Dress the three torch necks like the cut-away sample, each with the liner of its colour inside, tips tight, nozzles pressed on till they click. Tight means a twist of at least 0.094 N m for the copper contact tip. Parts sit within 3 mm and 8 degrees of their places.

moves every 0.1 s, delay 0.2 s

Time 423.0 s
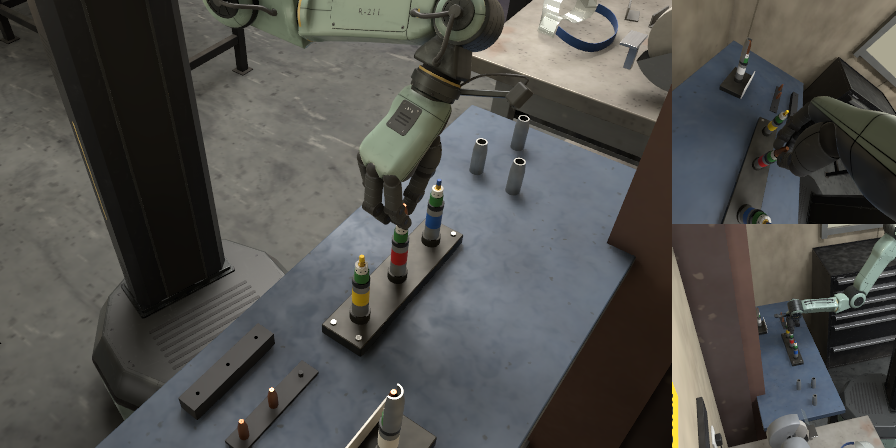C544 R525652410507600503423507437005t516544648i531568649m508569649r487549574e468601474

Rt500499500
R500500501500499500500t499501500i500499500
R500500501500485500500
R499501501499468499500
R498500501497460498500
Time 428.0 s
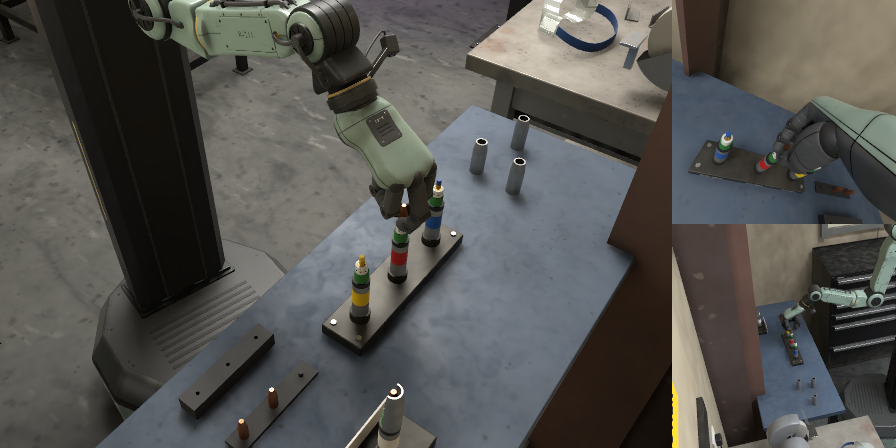C544 R524652411506600504556500417000t517549648i530560648m508572650r487550568e437614487

R501499499502533502500
R501499498502534502500t506513496i500502501m500488495
R500500498503537502500
R500500498503540501500t505513496i500501501m501492497
R500501497503541502500
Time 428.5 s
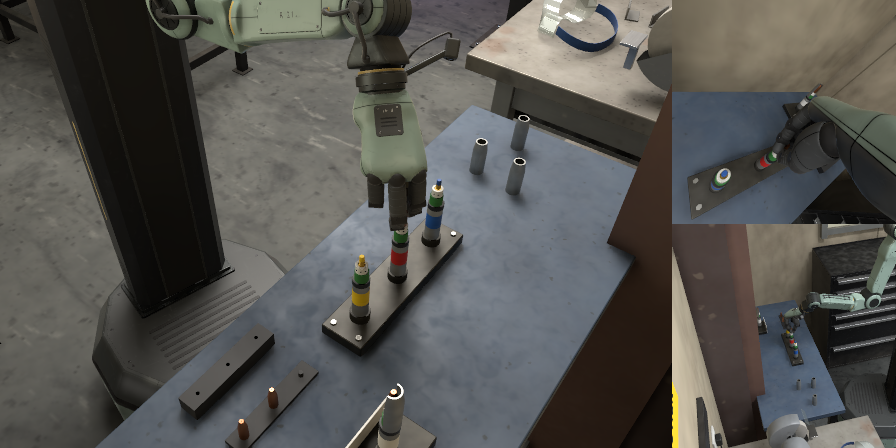C544 R525652412506600504499504400000t517551647i530557647m507570650r487552568e445612485

R500501497504542502500
R499501497504542502500t505513495i500503501
R498501497503529502500
hold
R496500498
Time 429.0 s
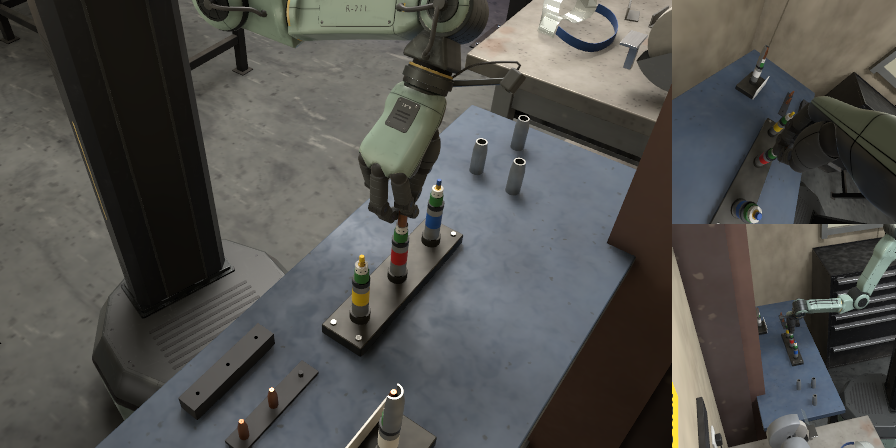C544 R526652411507600503430507429000t515553647i529554645m508568649r487552568e465603476

hold
Rm499493497
R496500498t507507498i501507503m500496498r500499501
Rt506495500i502514504m500502499r500497506
Rt506485502i503519505m501507501r500498508
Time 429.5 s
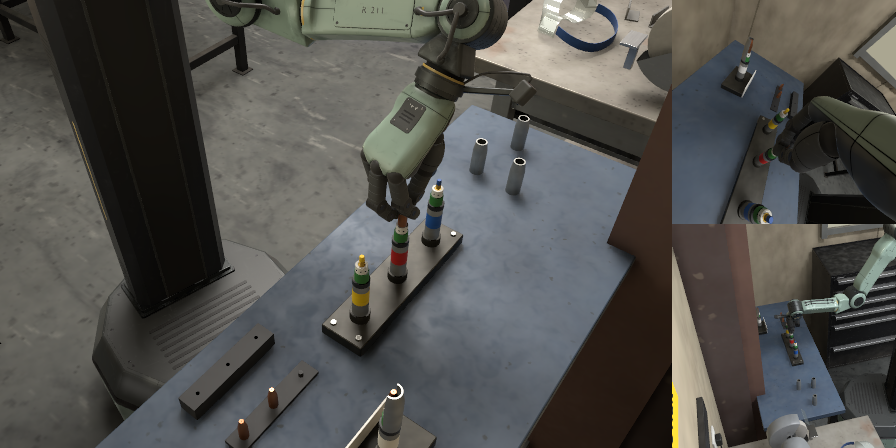C544 R526652411506600504423507436000t514553647i528554645m508568649r487552568e468601474

R495500498t505484502i502517504m501507500
R495499498501499500500i502520505m501507501r500499507
R494498497500496500500i503524505m501506500
R493494497500492500500i502528506m501506501
R492490498501488500500i502527505
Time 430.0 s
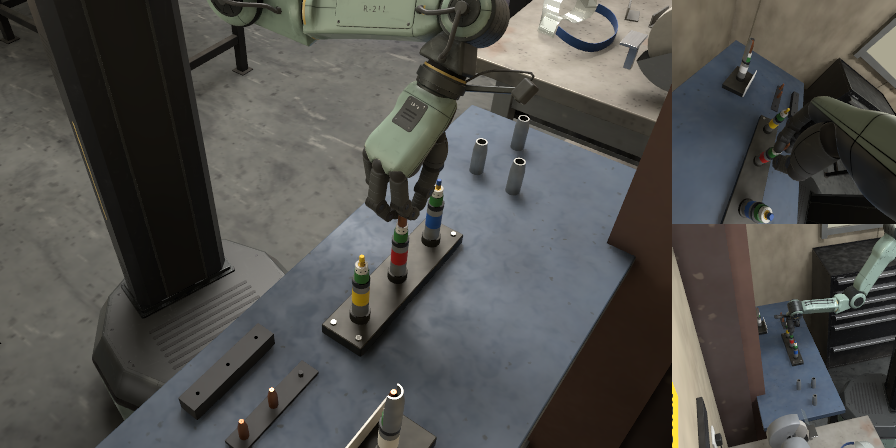C544 R527652411506600504424507436010t519538649i529559645m508573649r487549576e468601474

R496486500501485500500i500506501m500499500
R500482500500484500500i500493500m500497500
R496482495500486500500i499489499
R488485486500489500500t500498500i499494499m500501500
R480493477500487500500
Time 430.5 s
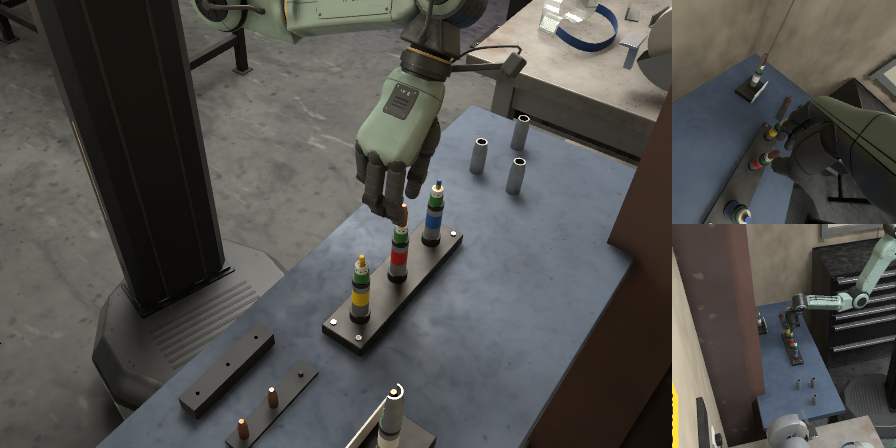C544 R524645410506600505440507420026t519536649i531584651m508578650r487548580e463604476

R474501470499484500500
R472508468498482501500
R473512469498481501500
R474516470498481500500
R474519470498482500500
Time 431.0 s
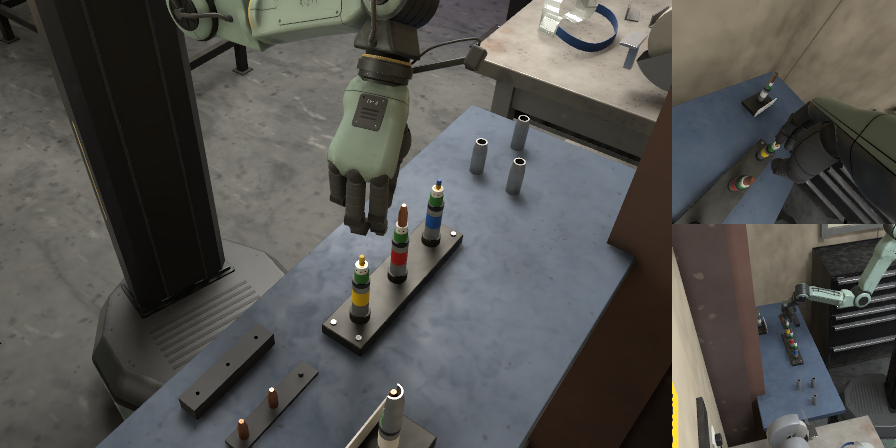C544 R514642398503600506465506406025t519534649i530578650m508578650r487548580e453608476

R474521470498482500500
R475521471498481499500
R476522472498481499500
R476523472498481500500
R477523472498482500500
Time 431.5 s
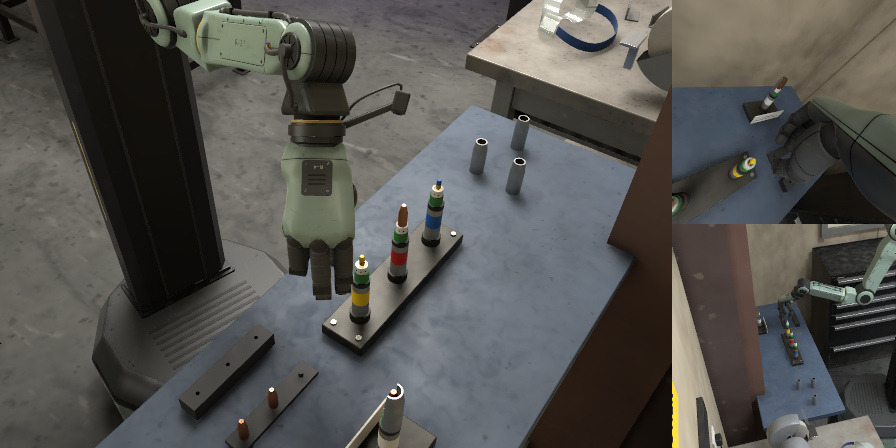C544 R499652381501600504501504400025t519534649i530578650m508578650r487548580e442611475

R477522471498482500500
R477523472498482499500
R478525475498483499500
R483525480499488500500
R488523487
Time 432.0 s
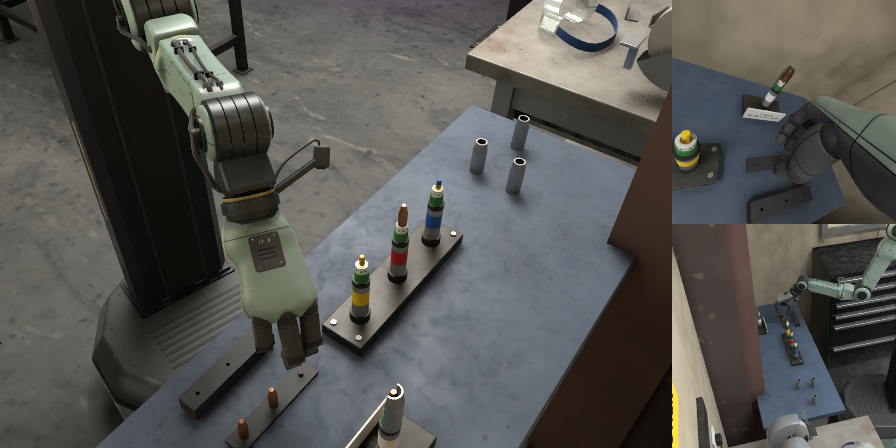C544 R487665365499600502536502407025t519534649i530578650m508578650r487548580e436610469

R494515493499499499500
hold
R500501501
hold
hold
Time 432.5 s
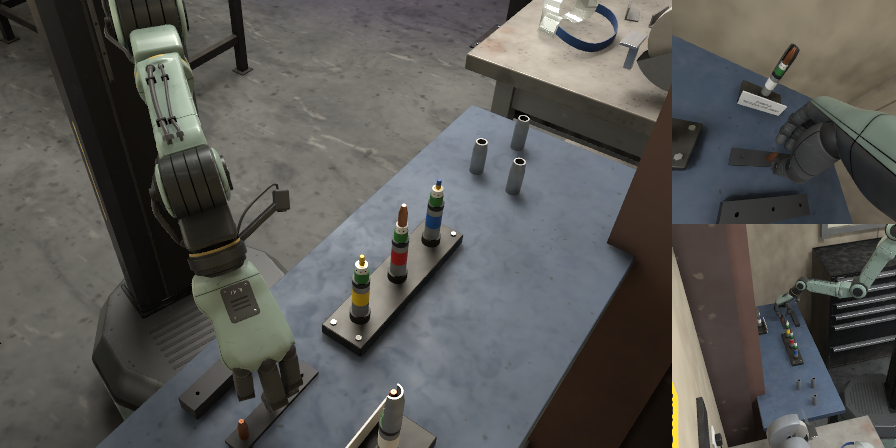C544 R481674359500600501546501411025t519534649i530578650m508578650r487548580e435608464

R501506500
R502512500
R501517500
R500520500t500501500i500499500m500498500
R500515500t500504500i500496500m500495500
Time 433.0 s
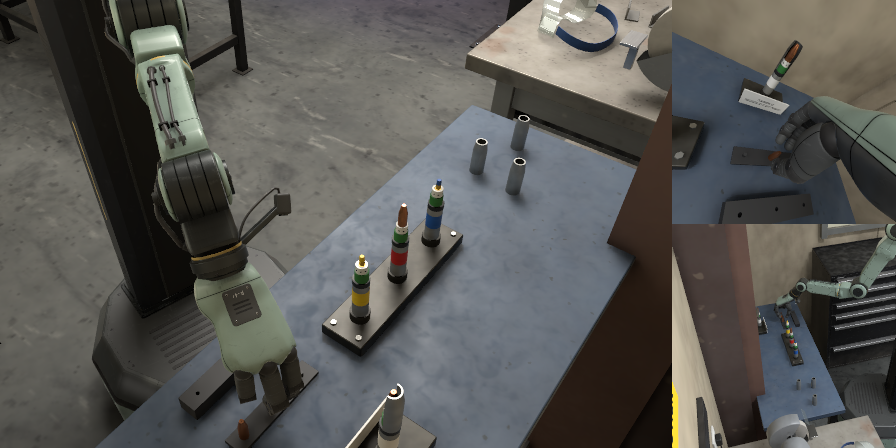C544 R481677359500600500546501411025t519534649i530578650m508578650r487548580e435608464

R500506500t500505500i500495500m500494500
R500501500t500505500i500495500m500494500
Rt500505500i500495500m500494500
R500500500t500504500i500495500m500494500
Rt500504500i500495500m500494500
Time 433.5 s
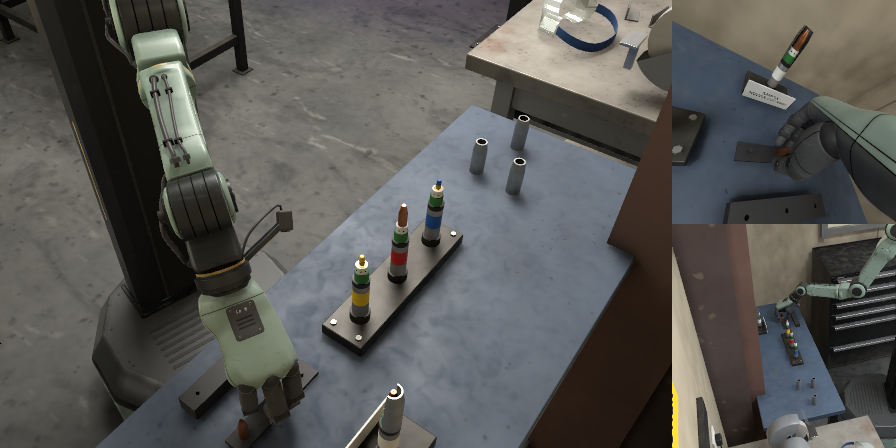C544 R481683359500600500546500411015t519539649i530573650m508573650r487548580e435608463

Rt500505500i500495500m500499499
Rt500500499i500495500
Rt500499500i500494500
Rt500504499i500499499m500496499
R500498500t501509498i499499499m499494499r500500497
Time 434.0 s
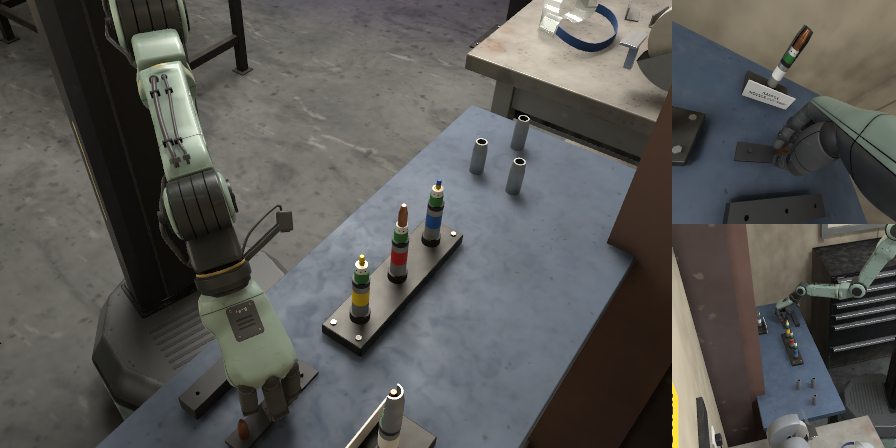C544 R481683359500600500546500411006t520543649i531566650m508569650r487548580e435608463

R500495500r500500496
R500491501i499498499
R500488501r500500496
R500490500
Rt499507498i500497499m500496498r500500497
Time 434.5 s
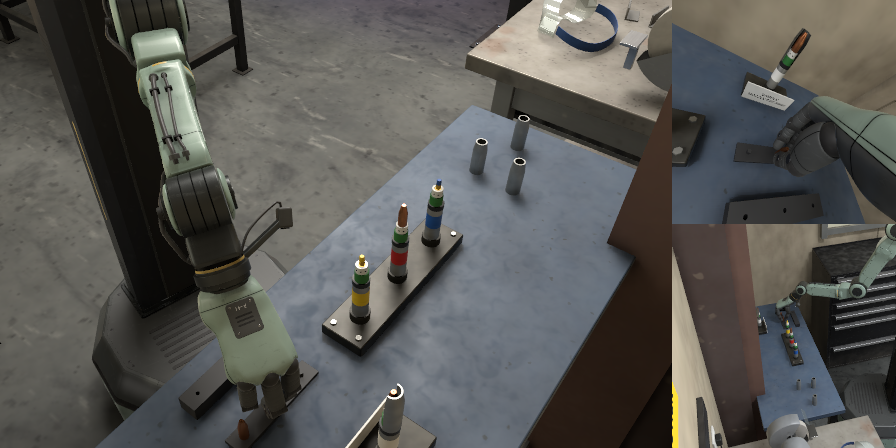C544 R481681359500600500546500411003t520545648i530566650m508567650r487548576e435608463

Rr500501497
hold
Rr500501497
Rm500495498r500501497
R502496502500498500500
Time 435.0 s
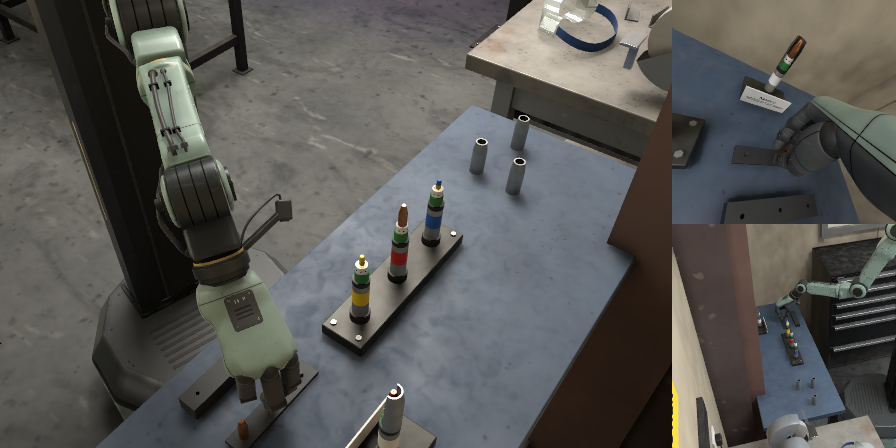C544 R481678359500600500546500411002t520545648i531565650m508567650r487549571e435608464

R506487506500494500500i499497499r500501498
R510479511500489500500t499507498r499502499
R513476515500485500500m500494497
R516475518501482500500t499509497i499496498
R517474518501481500500
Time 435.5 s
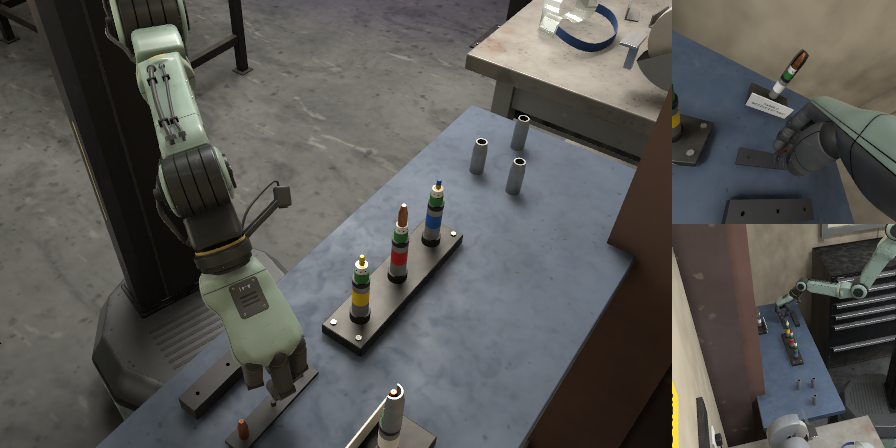C544 R484673361500600500554500416002t520545648i531565650m508567651r487551568e435609465

R517475518501480500500i499497499
R517476519501480500500
R517476519501481500500
R517475520501481500500
R517476521501480500500
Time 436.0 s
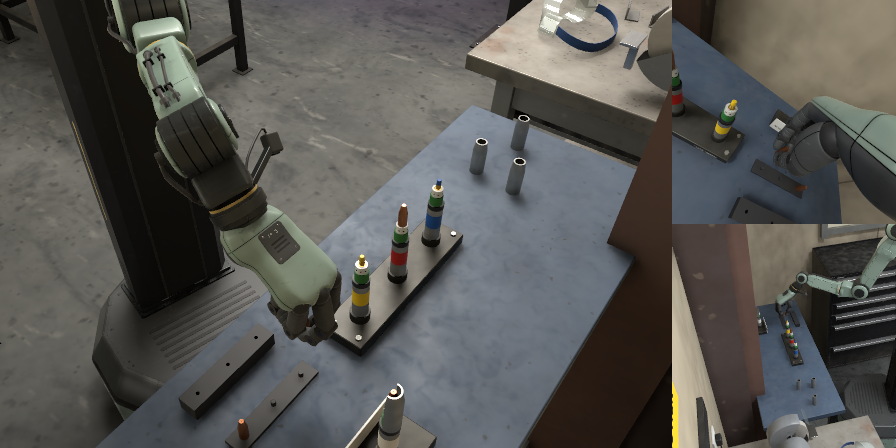C544 R492660372499600500580501440002t520545648i530565650m508567650r486552568e435609466

R518477521501480499500
R519480522501481499500
R519483523501481500500
R519489522501484500500
R517498519501490500500
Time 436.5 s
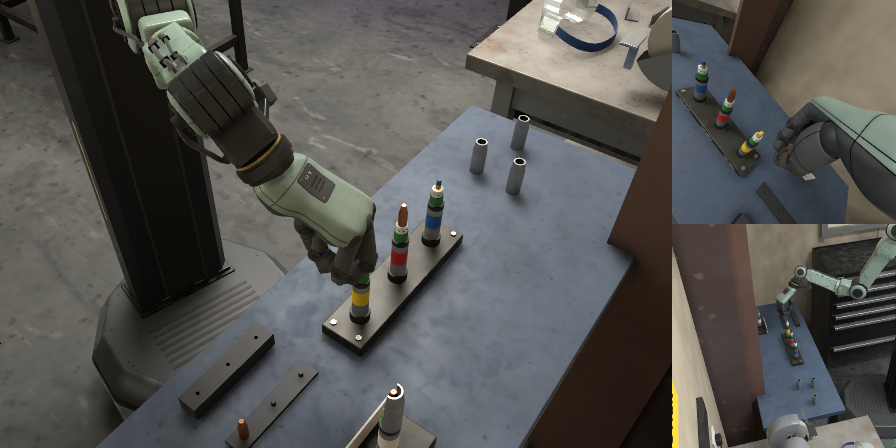C544 R502647383499600499596500472002t520545648i530565650m508567650r486552568e438608464

R513505514501495500500
R507504507
hold
hold
hold
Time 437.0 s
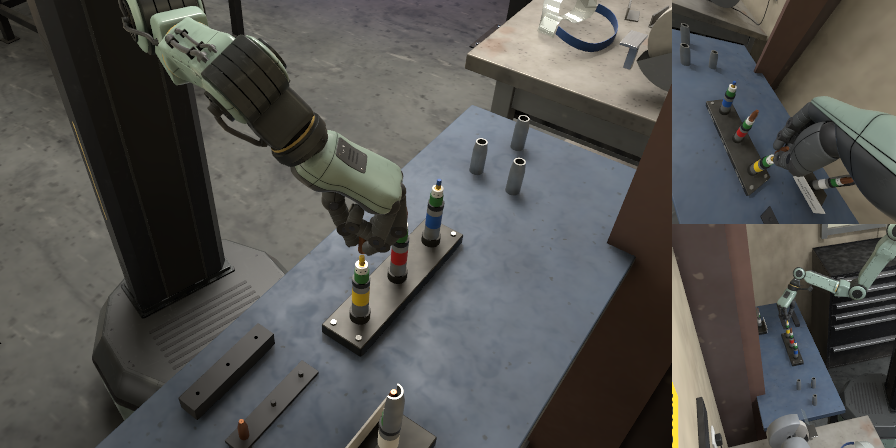C544 R509646392499600500599501489002t520545648i530565650m508567650r486552568e441608464

hold
hold
hold
R500500499
hold
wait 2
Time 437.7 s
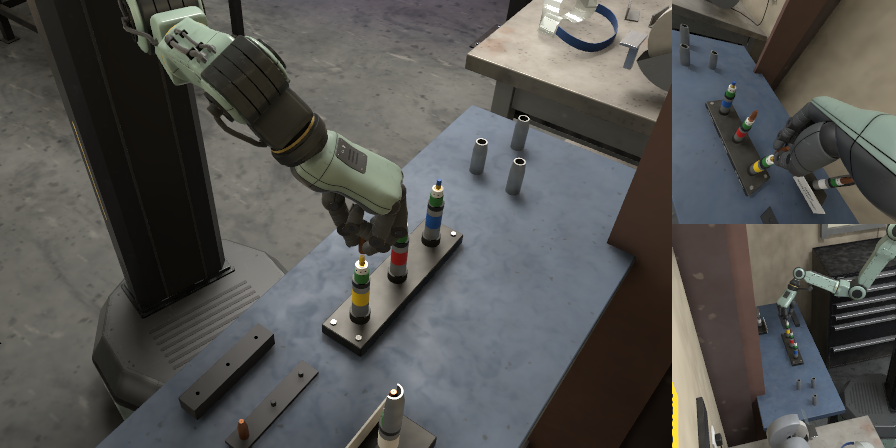C544 R509646392499600500599501489002t520545648i530565650m508567650r486552568e441608464

R499502500
R499505499
R499507499
R500507500
R501506500t498508498m500493497
R501504499
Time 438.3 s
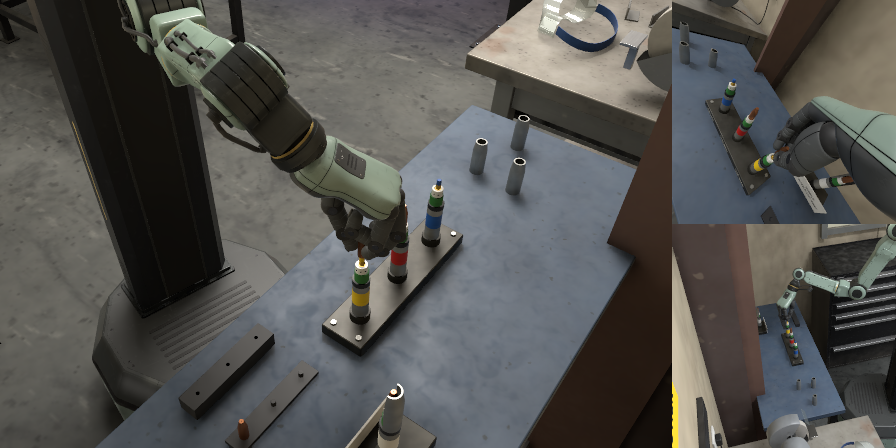C544 R509648391499600500599501489002t520545648i530565650m508567650r486552568e440608464

R501502500
hold
R499501501
R498501501
R498501500
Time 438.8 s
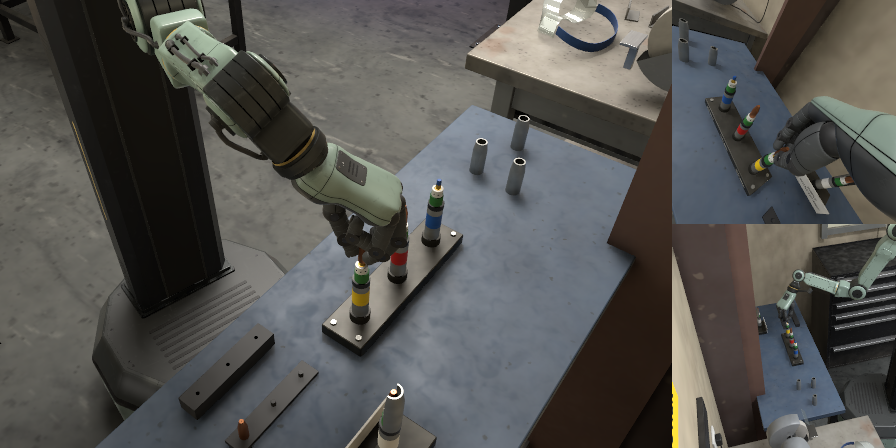C544 R509650391499600500599501489002t519545649i530565650m509567651r486552568e440608464

R499502499
R500503499
R501503500
R501503500
hold
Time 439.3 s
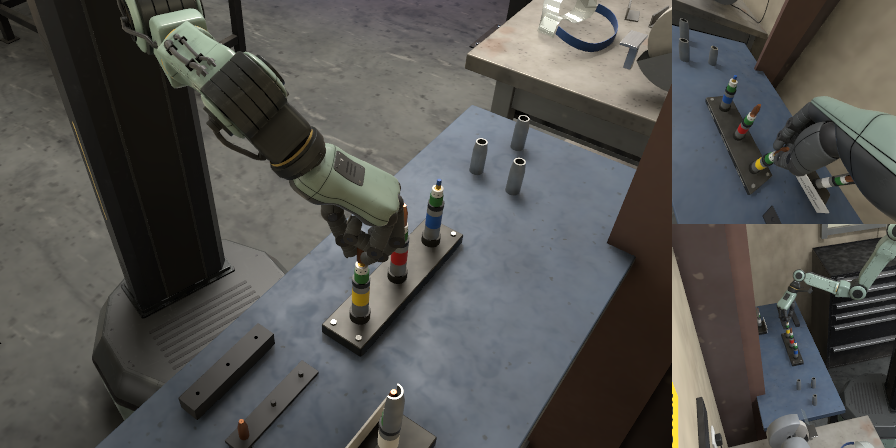C544 R509650391499600500599501489002t519545649i530565650m509567650r486552568e440608465

hold
R500503500500515500500t501511496m499493496
R500503501500530500500t501513495i499496498
R500500502500534500500m499492496
R500500502499533500500t501513496i499495498m499491496
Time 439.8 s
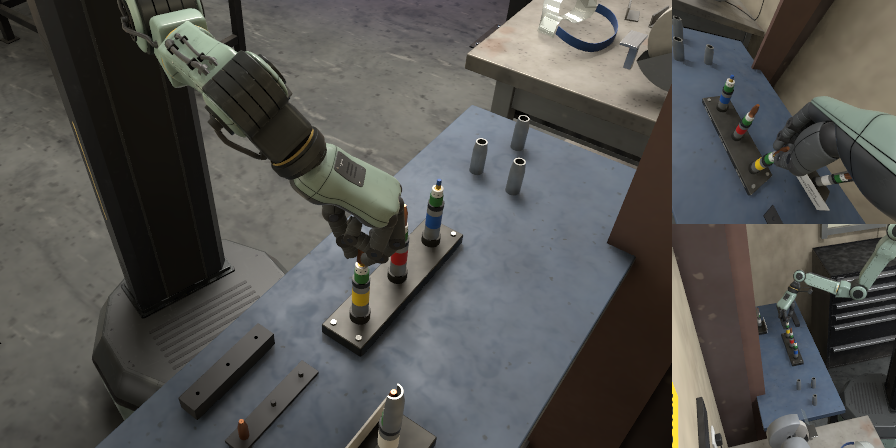C544 R509651391499600500598501480002t518545649i530565650m509567650r486552568e440609467

R500500501499532500500
R500499501500531500500
R500500501500531500500
R500500501499531500500
R500500501499531501500
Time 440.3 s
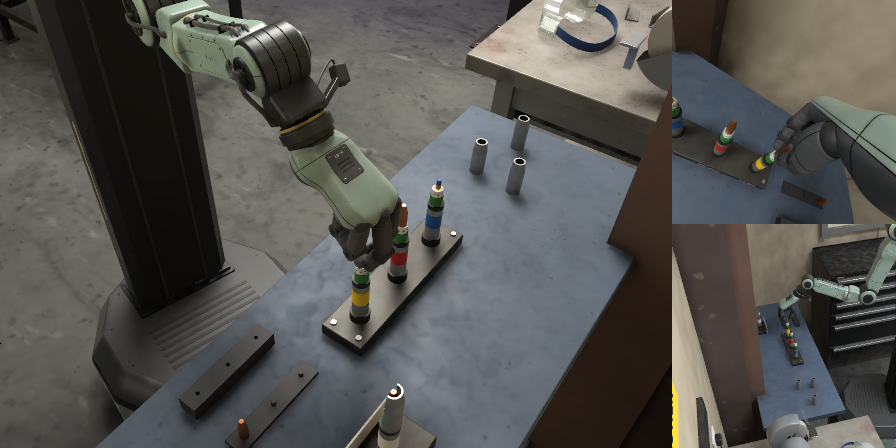C544 R509651392500600501568501427001t519546648i530565649m508567650r486552568e437612479

R501500501500531501500
R501500501500532500500
R501500501500533500500
R501499500500534501500
R501499501501535501500
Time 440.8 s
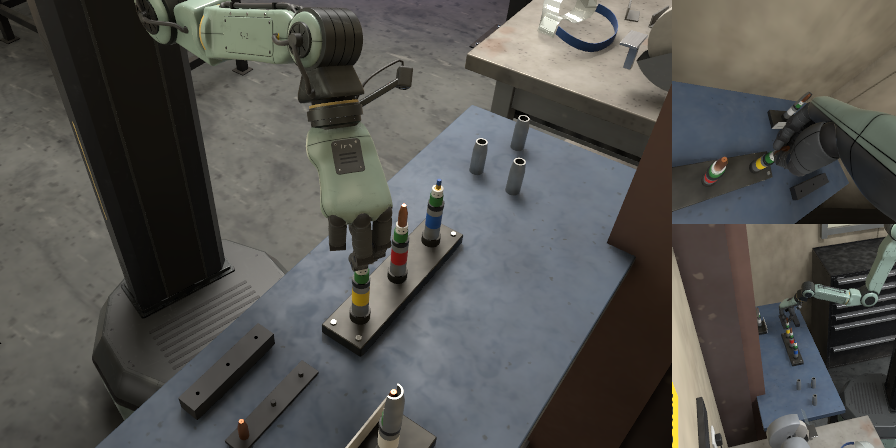C544 R510651392500600500515500401000t519546648i531565649m508567650r486552568e441612481

R501499501501537500500
R501500500500540500500
R501500500500541501500
R501499500501541501500
R501499500501540500500t501509497m500493497
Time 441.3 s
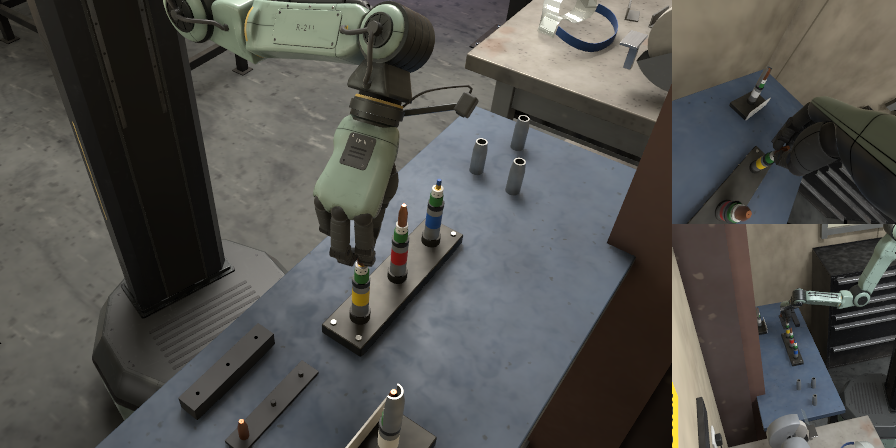C544 R511651391501600500448501414000t519546648i531565649m508566650r486552568e456606473

R501499500501533500500t500503499i500498499m500497499
R500499501501524500500t500499500i500501500m500501500
R500501501501513500500
R499503502501503500500t500499500i499501500
R499503502500486500500t500499500m500501500
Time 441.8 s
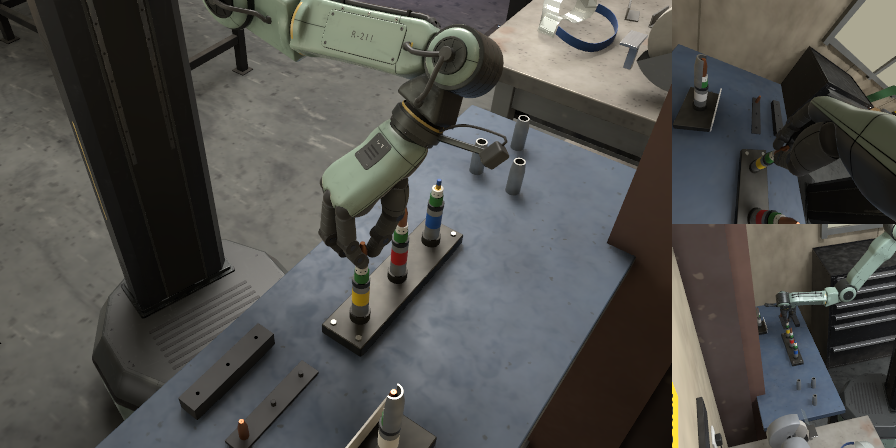C544 R511651391501600500407501464002t520545648i531566649m508567650r486552568e471595461

R499502502500469500500t500497500i499502500m500503500
R499501502500461500500t500495500i500503500m500505500
R499500502500458500500t500497500i500503499
R499501502500457500500i500502499m500502500
R499501501499458499500
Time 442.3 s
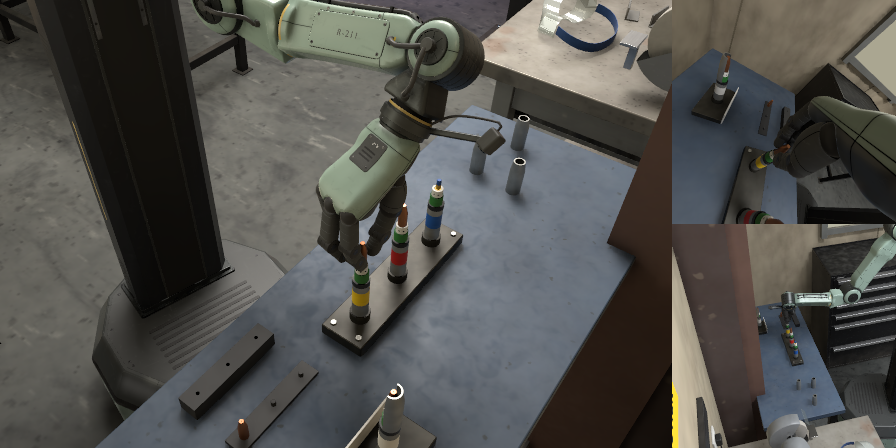C544 R511652391500600501423501436010t519542648i531570650m508570650r486552568e464601467

R499500500499460499500
R498499500499461499500i500499500
R498498500499463499500
R499498500499466499500r500500501
R499499500499467499500i500499500
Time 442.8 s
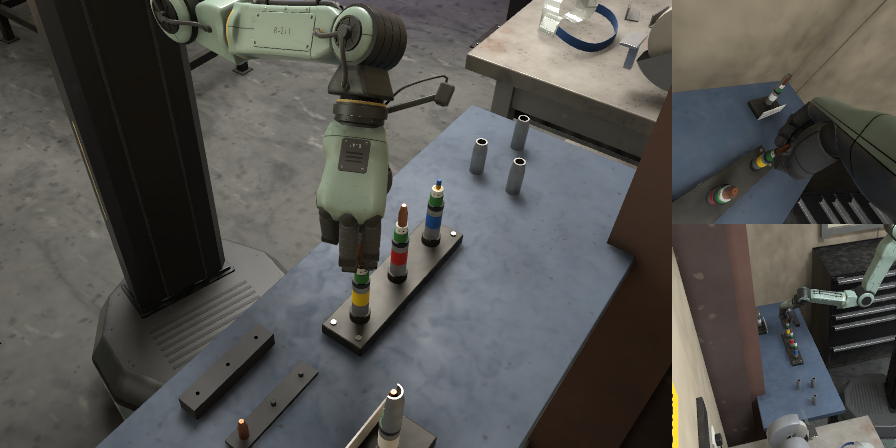C544 R510652392499600502489502401013t519540648i531573649m508572650r486552568e446611478

R499499500499468499500
R499499499499469499500
R499499499499469499500
R499499499500469499500
R500499499500469500500
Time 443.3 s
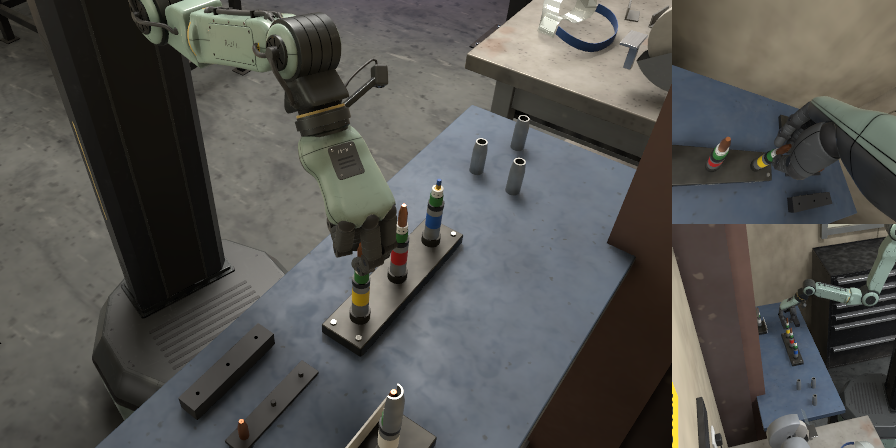C544 R509652392499600501549501413013t519540648i531572649m508572650r486552569e438613481

R500500499500470500500
R499500499500470499500
R499500499501468499500
R499500499501465500500
R499500498500464500500
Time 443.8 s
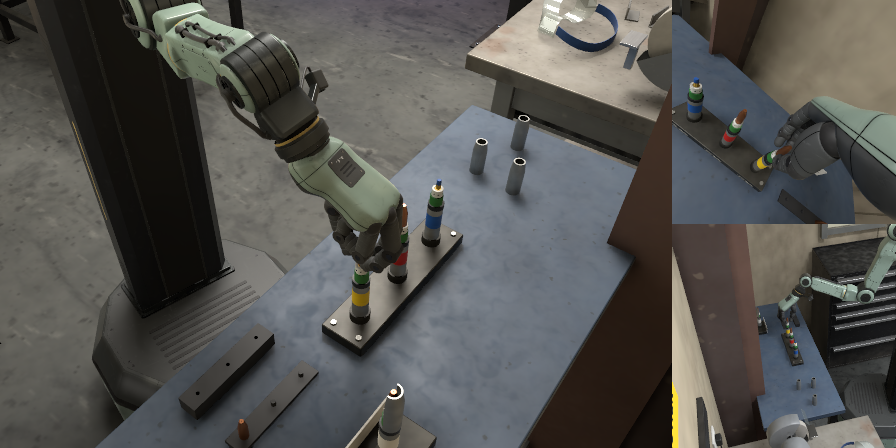C544 R509652392499600499589501454013t519540648i531571649m508572650r486552569e438611474

R500500498500462500500
R500500499501459500500r500499502
R501499499501458501500i500501500r500498505
R501499499501458501500t500499500r500499506
R501500499500458501500m500501500r501499506
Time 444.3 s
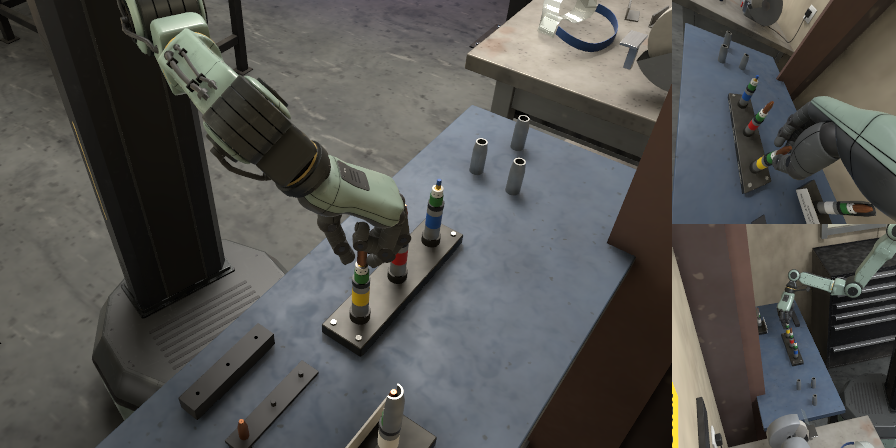C544 R509652391500600499597500524013t519540648i531571649m508572650r486552569e443604456

R501500499500460501500r501499505
R500499500501462501500r501498504
R500499500501464501500t500501500i500500501m500498500r500498503
R501499500500470501500t500505500i500497501m500495500r500499502
R501499500500477501500i500496500
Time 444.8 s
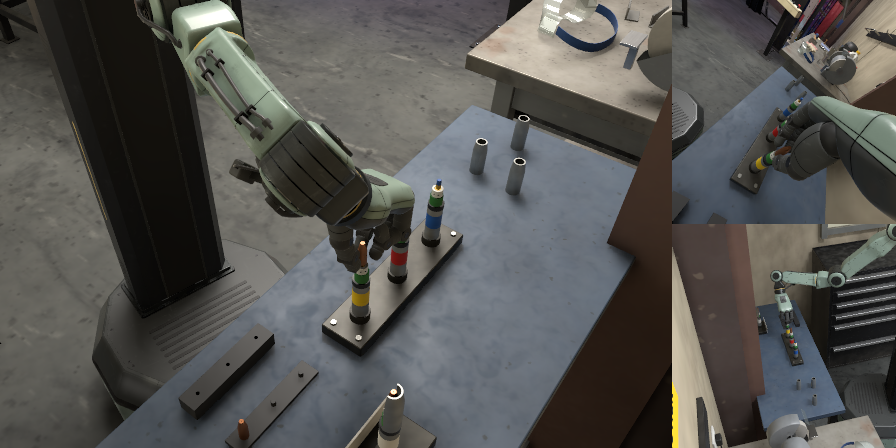C544 R509652390501600499553500585014t519539649i531572649m508573650r487549578e456587437

R500500500500487501500t500504500i500494500m500495500
Rt500499500i500494500m500495500
Ri500495500m500495500
Rt500503499i500498499m500499499
R500500500499502500500t501509498i499498498m500498498r500500498
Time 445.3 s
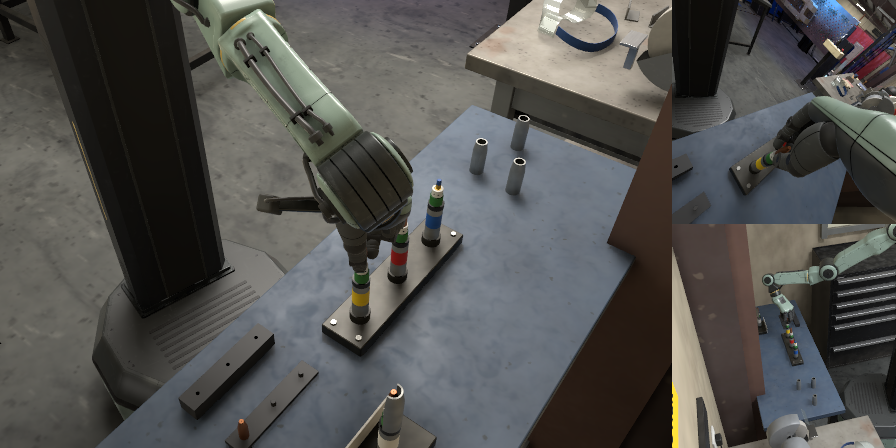C544 R510652390500600500520500598006t520542649i531567650m508567650r487548580e465575430

R500500499500513500500i499499499r500500496
R499500500500526500500i499498499
R499500500500533500500t500509497i499496499m500497498r500500496
R498500501500536500500t501510497m500496498r500500497
R499500501500538499500t501511496i499495498m500494497r500500497
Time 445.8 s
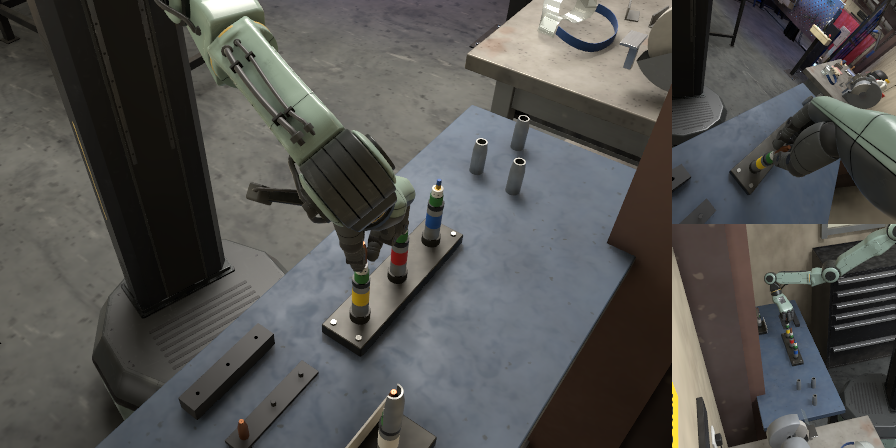C544 R509652390500600499539501592003t520544648i531566650m508566649r487548576e460582434

R499500502500539499500t502511496i499494498r500500497
R499500502500541500500t502512496m500493497r500501497
R499500502500542500500r500501497
R499499502499541500500m499493497r500501497
R499499502499539500500
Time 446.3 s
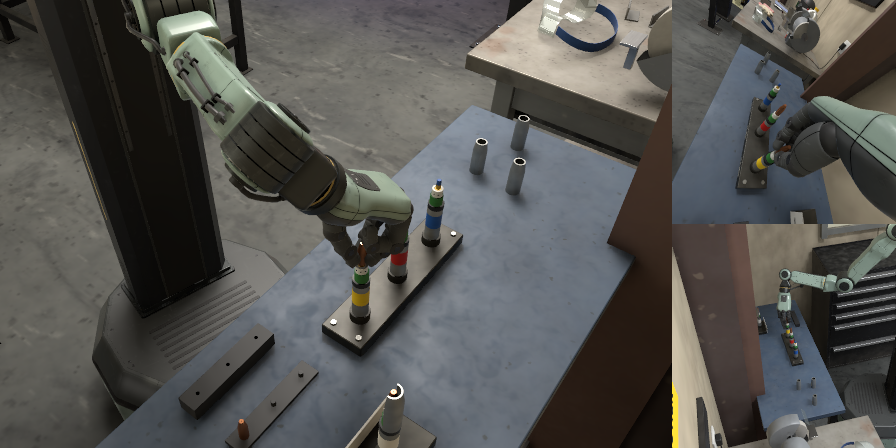C544 R509652390499600500590501543001t519545648i531564650m508566649r487549572e447599450

R499500502499537500500r500501498
R500500502500536499500
R500500502500534500500
R500500502499533500500m500492497r499502499
R501500502499532500500
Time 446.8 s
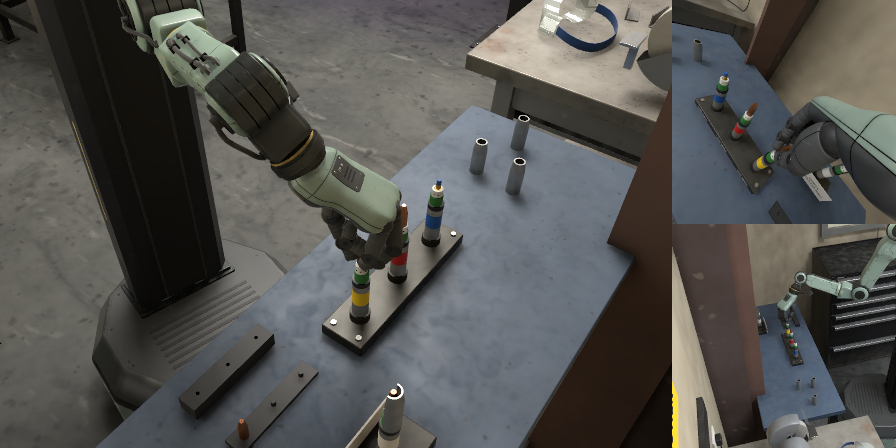C544 R509652391500600501596501471000t520546648i531564649m507566650r487550568e439610469

R501500502499531501500
R501500502500530501500
R501500502500530500500
R501500502500531500500
R501500502500531501500
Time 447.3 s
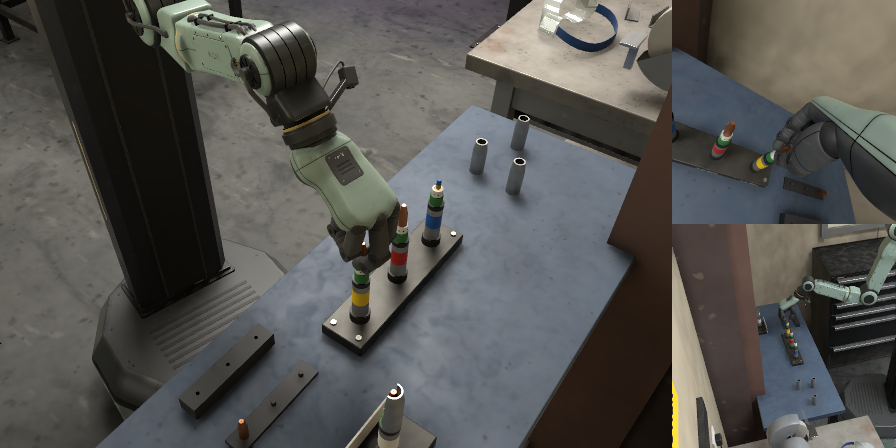C544 R509652392500600501562501422000t520546648i531564649m508566650r486552567e437613480

R501500502500531501500
R501500501500532501500
R501500501500534501500
R501499501500535501500
R501500501501537501500
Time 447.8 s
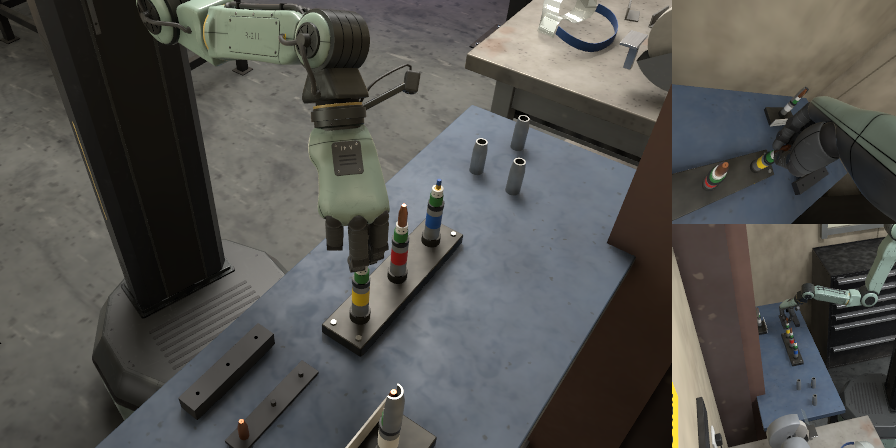C544 R510652392501600501507501400000t520547648i531564650m508566650r486552567e442612480

R501500501501539501500
R501499500501540501500t501510497i498494497m500491495
R501499500501541501500
R500499500501541501500
R500498500501536501500t500505498i499497499m499496498
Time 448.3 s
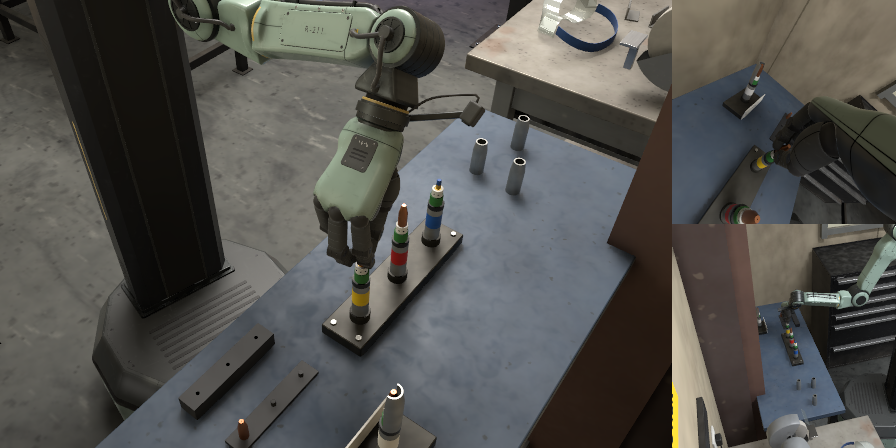C544 R511652392501600501440501420000t521547648i531565650m508566650r486552567e458605472

R500498501501527501500t499500499i500499500m499500500
R499499501500517501500t499500500i500500501m500501501
R498499500500508500500t499499500i500501500m500502500
R498499500501493500500
R498500500501475500500t500500499i500502500m500502500
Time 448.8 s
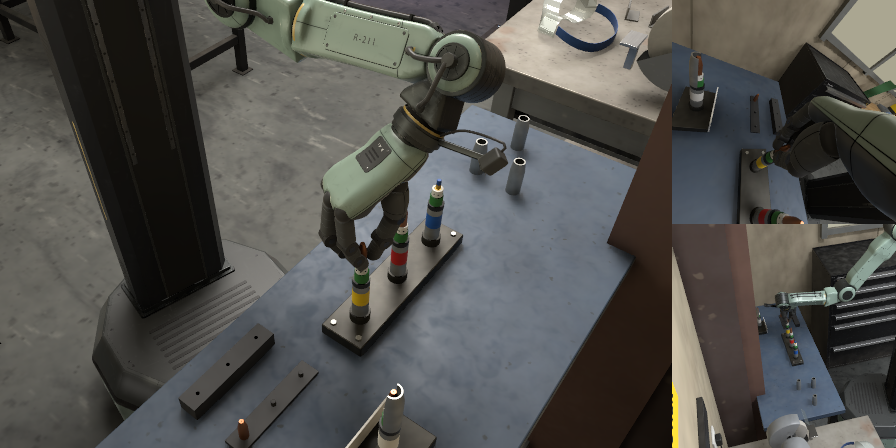C544 R511652391501600500406501467002t521545648i532565650m508566650r486552567e471594460

R499500501500463500500t500497499i500505499m500505500
R499499501499459500500t500496499m500506500
R499499501499458500500i500503500m500504500
R498500501499458500500t499498501i500503501r500498504
R498500500499459500500t499500501i499502501r500499506
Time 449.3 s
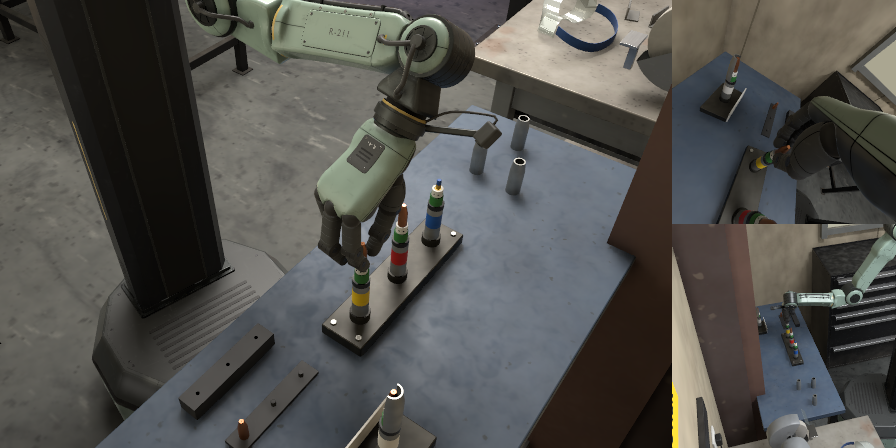C544 R510652391500600501430501429010t521542647i531570649m508571650r486552567e461603469

R499500500499460500500t499500501r500499506
R499500500499462499500r501499507
R499499499499465499500r501499506
R499499499499467499500r500498505
R499499499500468500500r500499503
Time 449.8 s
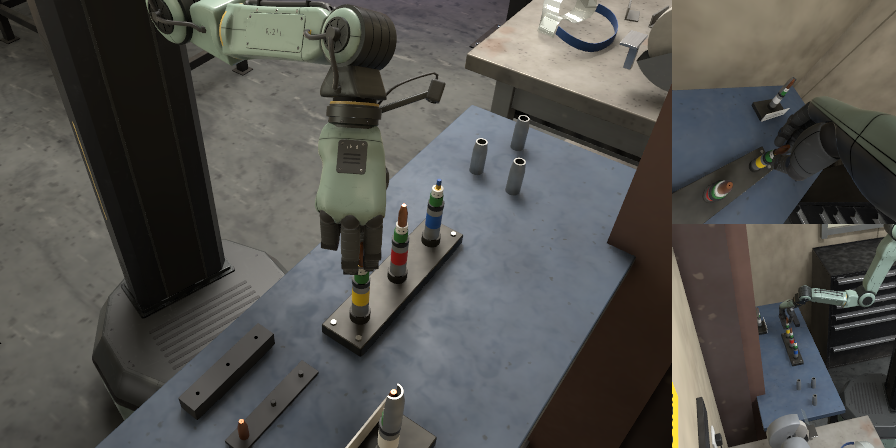C544 R510652392499600501497501400014t520540648i531573650m508573650r486550574e445611479

R499500500500468500500
R499499500499469499500
R498499499499469499500
R498500499500469499500
R499500499500469499500
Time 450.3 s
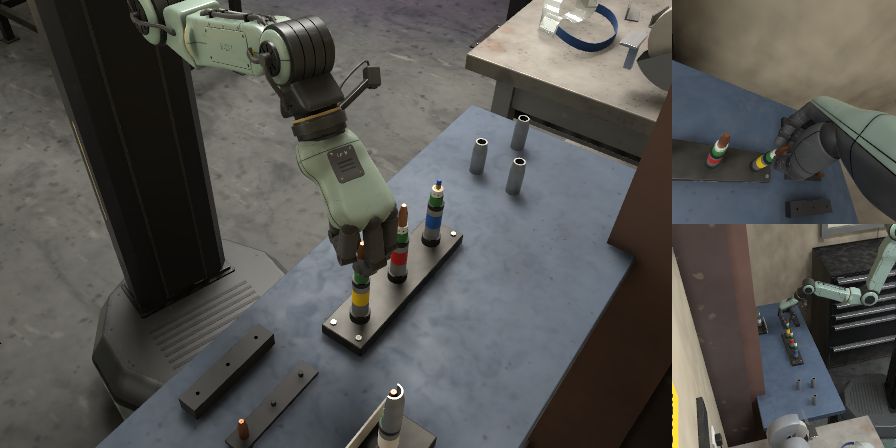C544 R509652392499600501554501416014t520540648i531573650m508573650r487549579e438613480

R500500499500469499500
R500499498500468500500
R499499498500466500500
R499499498500464500500
R500499498500462500500
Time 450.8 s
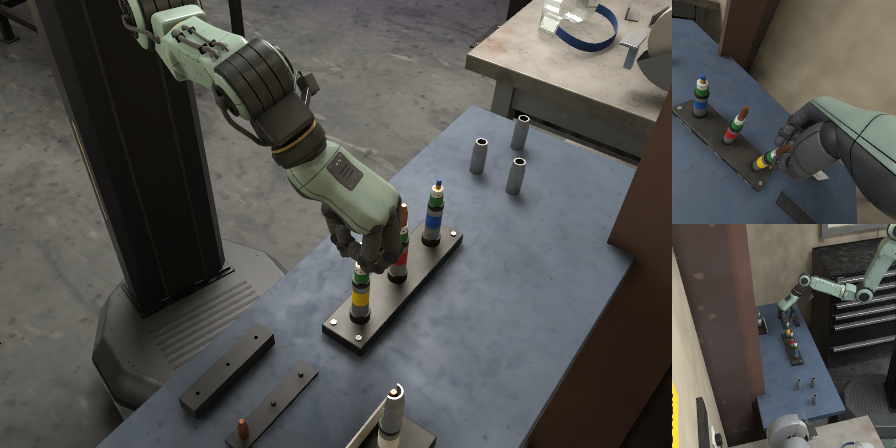C544 R509652391499600500592501461014t520540648i531573650m508573650r487549580e438611472

R500499498500460500500
R500499498501458500500
R500499499501458500500
R501499498500459500500
R501500499500460500500
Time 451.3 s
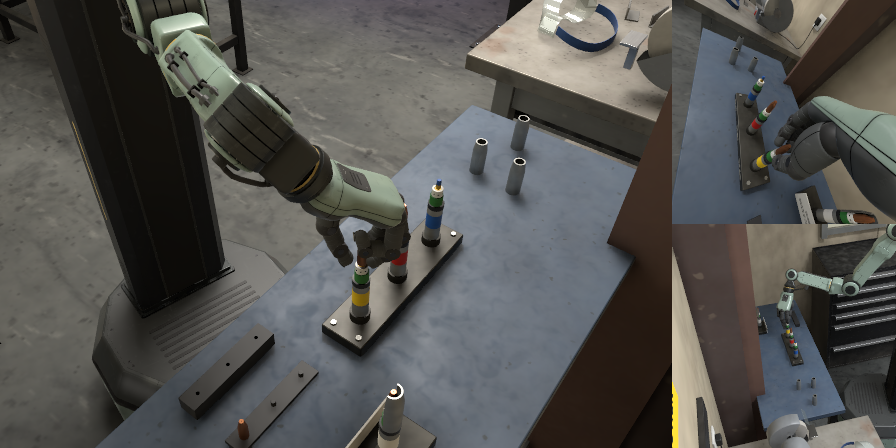C544 R509652390499600499594501533014t520540648i531573650m508573650r487549580e445602453

R501499499500461501500
R501499499500463501500
R501499499500467501500t500502500i500497500m500497500
R501499500500473501500t500504500i500495500m500495500
R501499500500482500500i500495500
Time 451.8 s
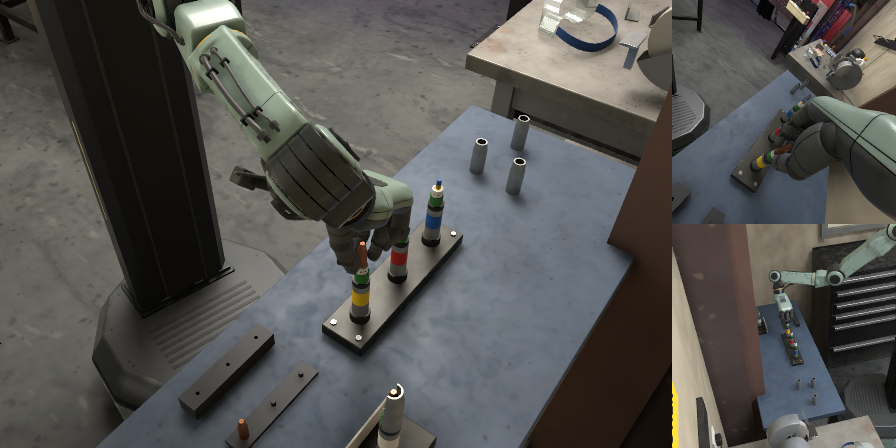C544 R509652390500600499547501588014t520540648i531573650m508573650r487549580e458584435

R500499500500492500500t499504500i500495500m500501500
Rt499503501i500494500
Rt500503500i500494499
Rt500501499i500498499m500498499
R500500500500506500500t501504498i499498499m500496499r500500499
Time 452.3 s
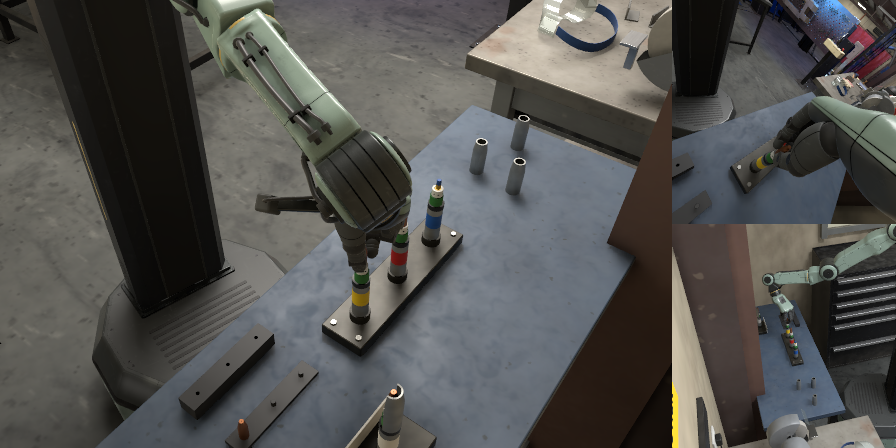C544 R509652390501600499520501598006t519544649i531566650m508571650r487549580e465575430

R500501500500520500500t501505498i499498499m500495498r500500496
R499501500500531500500i499497499
R499500500500535500500t501507498i499496498r500500496
R499500500500537500500t501508497m500495498r500500497
R500500500500538499500t501509497i499496498r500500497
